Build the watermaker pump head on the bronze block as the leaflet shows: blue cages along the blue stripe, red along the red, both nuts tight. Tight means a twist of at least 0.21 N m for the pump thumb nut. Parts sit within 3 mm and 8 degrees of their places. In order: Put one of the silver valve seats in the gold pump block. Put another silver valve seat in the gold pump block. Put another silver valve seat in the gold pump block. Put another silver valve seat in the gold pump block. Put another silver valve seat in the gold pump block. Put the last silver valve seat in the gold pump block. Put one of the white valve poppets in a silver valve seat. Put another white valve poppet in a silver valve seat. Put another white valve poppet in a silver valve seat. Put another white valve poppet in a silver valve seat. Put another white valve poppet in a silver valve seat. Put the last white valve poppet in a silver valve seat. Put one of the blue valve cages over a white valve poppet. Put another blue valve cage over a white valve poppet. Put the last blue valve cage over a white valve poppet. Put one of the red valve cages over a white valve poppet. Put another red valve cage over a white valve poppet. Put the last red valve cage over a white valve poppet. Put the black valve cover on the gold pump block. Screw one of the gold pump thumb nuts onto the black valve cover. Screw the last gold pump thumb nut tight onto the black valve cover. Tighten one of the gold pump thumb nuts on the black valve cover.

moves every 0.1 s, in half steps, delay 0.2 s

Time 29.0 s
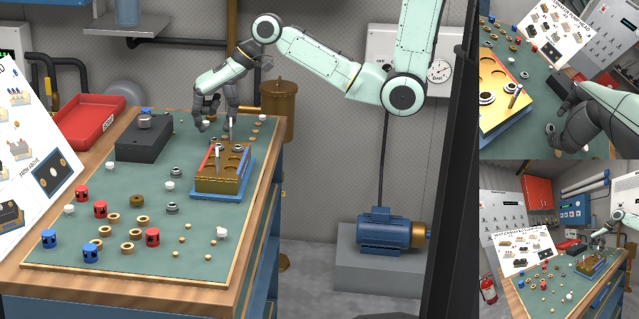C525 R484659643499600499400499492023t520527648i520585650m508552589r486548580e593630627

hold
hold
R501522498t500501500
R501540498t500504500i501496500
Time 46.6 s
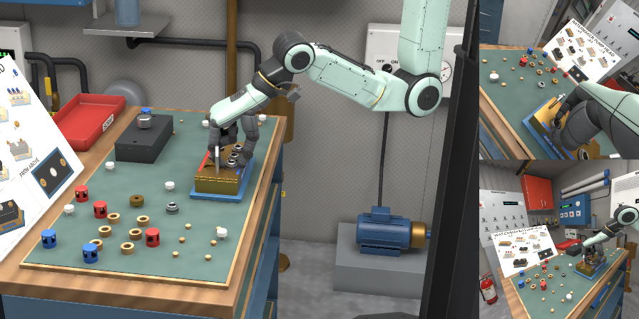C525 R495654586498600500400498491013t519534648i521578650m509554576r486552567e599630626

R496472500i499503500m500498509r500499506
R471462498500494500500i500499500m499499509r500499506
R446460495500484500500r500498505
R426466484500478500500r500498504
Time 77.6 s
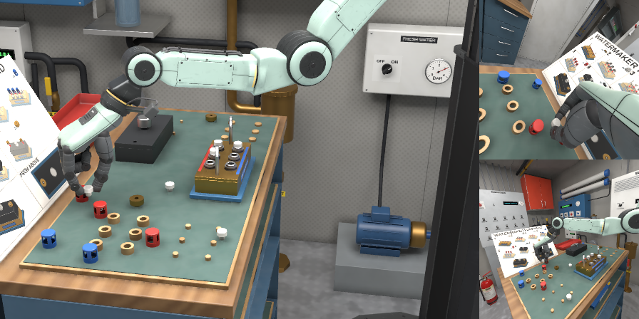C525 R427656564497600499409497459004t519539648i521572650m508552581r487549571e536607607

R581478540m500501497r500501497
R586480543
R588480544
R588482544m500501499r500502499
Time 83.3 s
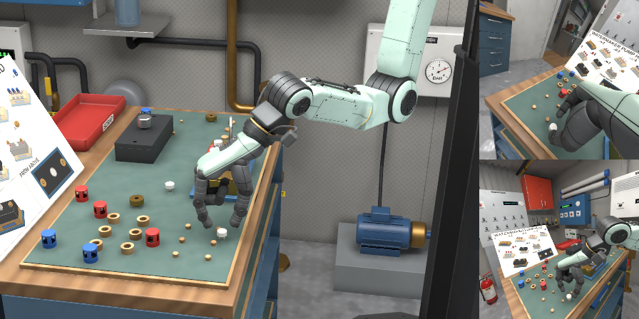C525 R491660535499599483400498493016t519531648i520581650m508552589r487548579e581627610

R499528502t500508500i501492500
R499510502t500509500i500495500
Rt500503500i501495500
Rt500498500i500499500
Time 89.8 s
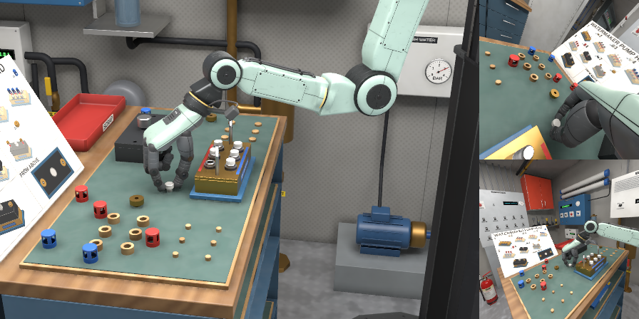C525 R462666583498600499406498466006t519538649i521573651m508552589r487549579e572626619

R512456502
R535442508t501510498i502490497m500500496r500500497
R558436511m500500496r500500497
R574444516m500500496r500500497
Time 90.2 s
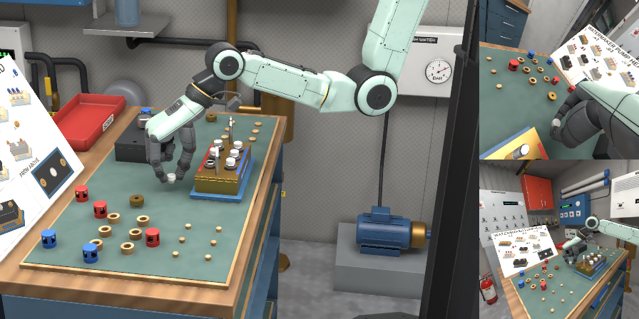C525 R466657584498600499406498466004t519539648i521572650m508553585r487549575e573627620

R576458515t501510497m500500496r500501497
R562480511m500500496r500501497
R543500510
R522506505m500501497r500501497
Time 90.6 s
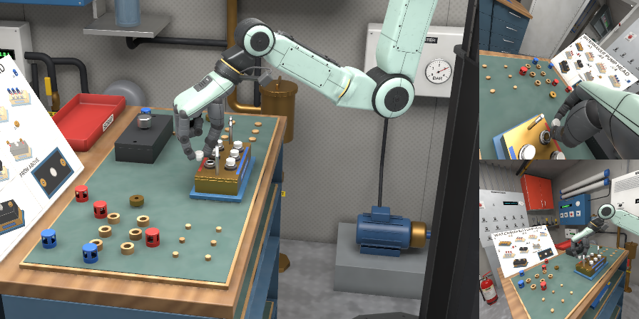C525 R481648587497600499406497466004t519539648i522572650m508553579r487550571e584629622

hold
hold
Rm500500499r500501499
hold
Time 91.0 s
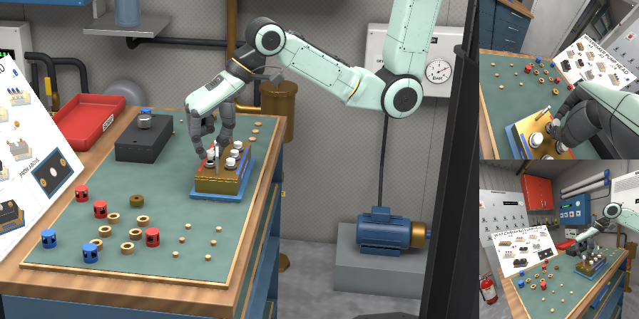C525 R484649587498600499406498466005t519539648i522572650m508554577r487551568e587629623

R499502502
R498506504
R498512504
R499516502
R500514500
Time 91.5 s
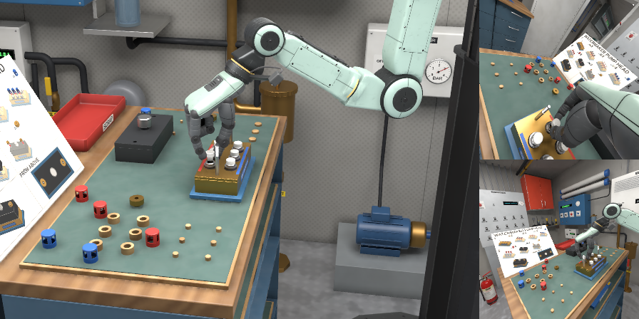C525 R484650588498600499406498466005t519539648i522572650m508554576r487552568e587629623

R501512498
hold
hold
hold
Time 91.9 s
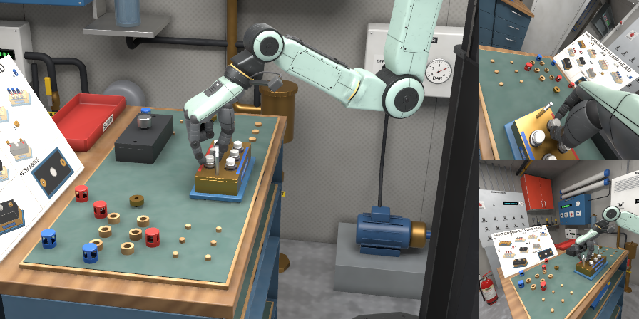C525 R484653588498600499406498466005t519539648i522572650m508554576r487552568e588629623

R500500500500496500500t501505499i500495499
R500500500500494500500t501500500i500499500
Rt500499500i500501500
hold
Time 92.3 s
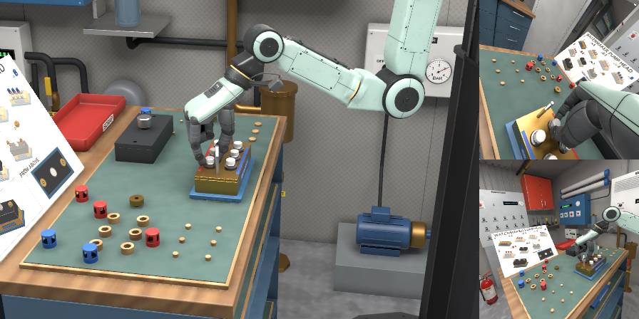C525 R484653588498600499407498463006t520539649i521573651m508554576r487552568e588629623

Rt500499500i500501500
hold
Rt500495500i500505500m500500501r500500501
R500498500t500493500i499507499m500500502r500498505
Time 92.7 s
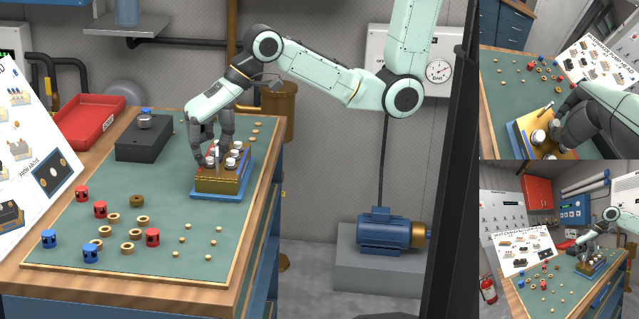C525 R484653588498600499407498463008t520537649i521574651m508554576r487552568e588629623

R500490500500502500500t500495500m500499508r500499506
R500482500500504500500t500498500m500499505r500499506
R500474500500504500500m500499508r500499506
R500470500m500500506r500498505
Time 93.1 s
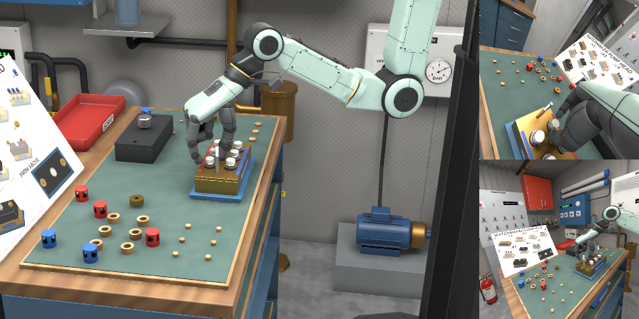C525 R484651588498600499406498465017t519531649i521581650m508553582r487550574e587629623

R500480500m500500506r500499504
hold
hold
hold
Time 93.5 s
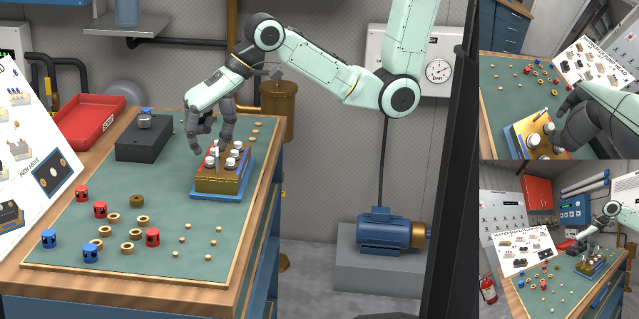C525 R484647588498600499406498466017t519531649i521581650m508552589r487548580e586629623

R500498500
Re492512498
Re488524498
Re484530496
Re481530494
Re478532495
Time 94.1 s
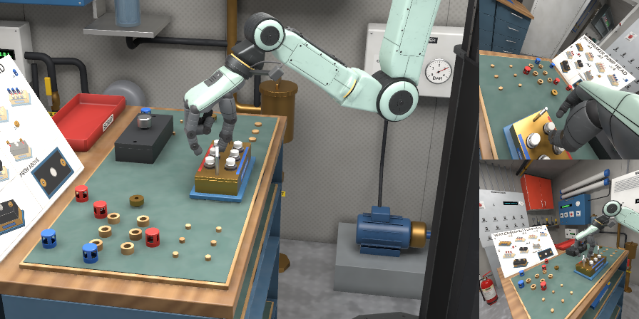C525 R484647588498600499406498466017t519531649i521581650m508552589r487548580e583633622

Re478532495
Re480530496
R500500500e482524495
Re486518497
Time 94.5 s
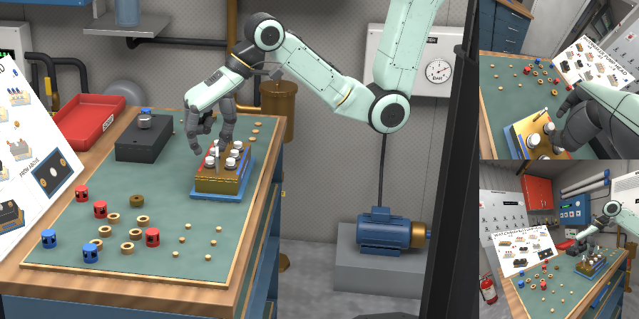C525 R484646588498600499406498466017t519531649i521581650m508552589r487548580e579640621

hold
hold
hold
hold
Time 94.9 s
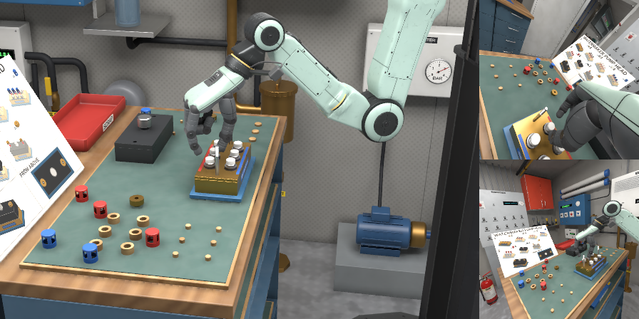C525 R484646588498600499406498466017t519531649i521581650m508552589r487548580e577642621

R475496484500498500500t500498500i499502500
R450492466500496500500t500497500i499503500
R432494449500496500500t500497500i499503500
R424498440500496500500
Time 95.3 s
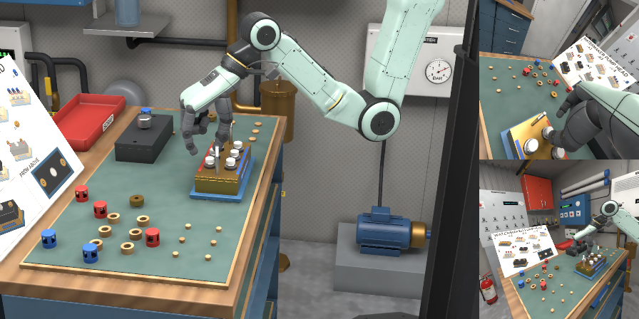C525 R478645584498600499407498464019t519529649i520583650m508552589r487548580e571641619

R425500433500496500500
R429502431499496502500
R431504426499496502500
R435506423499496502500
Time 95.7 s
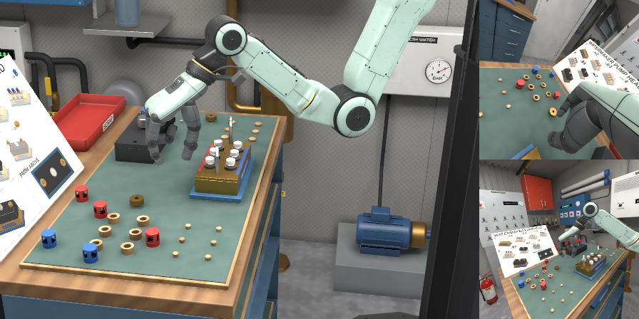C525 R462646570499600500408499461022t519528649i520585650m508552589r487548580e556635611

R440508419500496504500
R443510416500496504500
R447510414498496504500
R453512412498496504500
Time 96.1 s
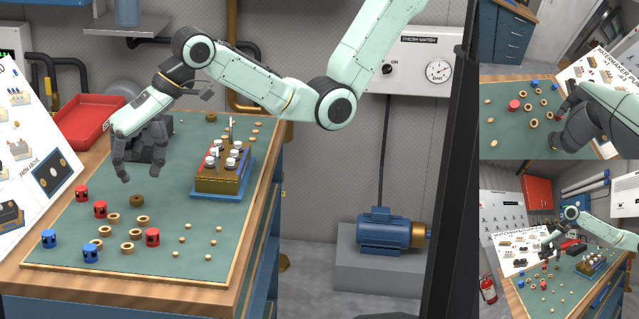C525 R448647552499600500409500458022t519527649i520585650m508552589r487548580e545627602

R456516410499496502500
R462518408499496502500
R467522411498496504500
R474526415498496504500
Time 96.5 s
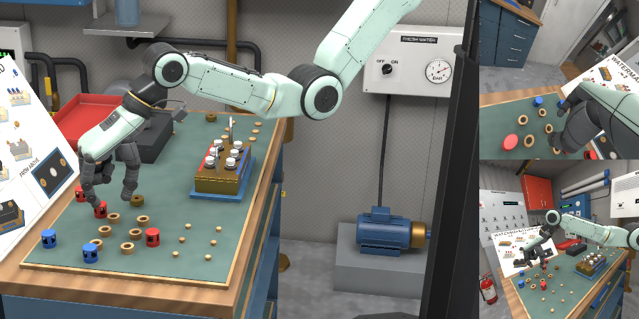C525 R438651533500600500411500455022t519527649i520585650m508552589r487548580e535616591

R481530435498496504500
R488530455
R494522478
hold
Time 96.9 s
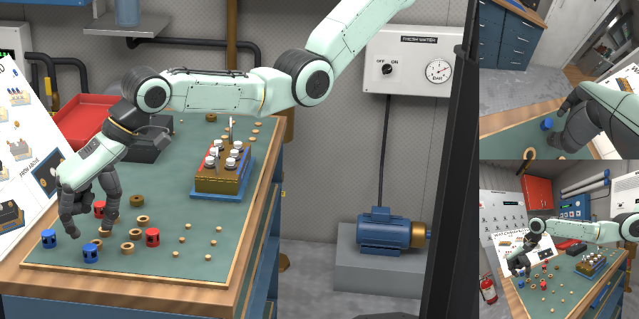C525 R433657518499600500412499453022t519527649i520585650m508552589r487548580e530606583

R502502501
hold
R500502500t500502500i500499500
R498518499t500506500i500496500
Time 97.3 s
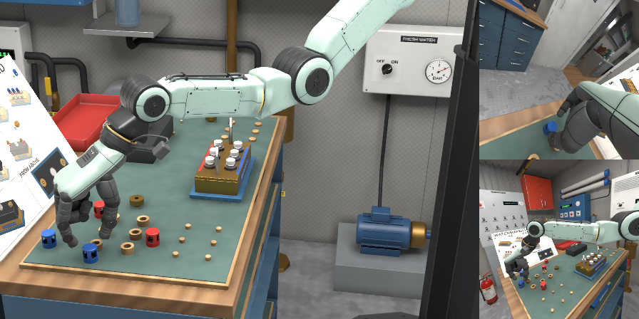C525 R433658517498600500412498453022t519527649i520585650m508552589r487548580e530606582

R499534502t500509500i501493500
R499528502498498499500i501490500
Ri500495500
R500500500500500500500t500499500i500499500
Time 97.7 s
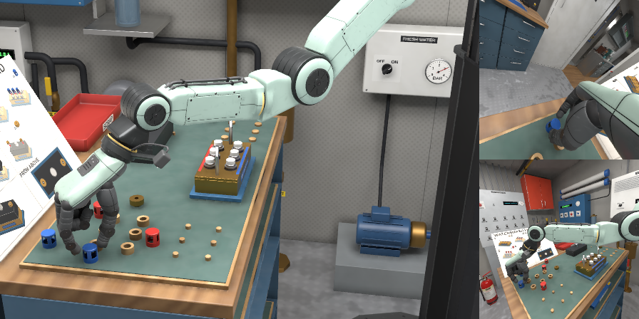C525 R433663517499600499412498452011t519535649i521578650m508552589r487548580e530606583

Rt501504499i501497499m500500499r500500499
Rt501508498i501493498m500500496r500500496
R500498500t501510497i501491497
R503482506m500500496r500500496
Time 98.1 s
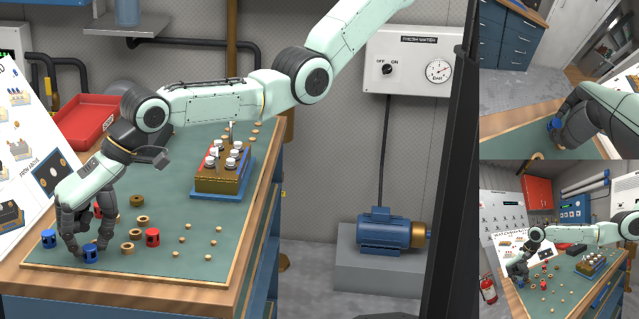C525 R433663517499600499412498452010t520536649i521577650m508552588r487549578e530606583

R508462514t500510498i501491498m500500496r500500497
R520456529m500500496r500500497
R531460542t501510498m500500496r500501497
R539464554t501509498m500500496r500501497
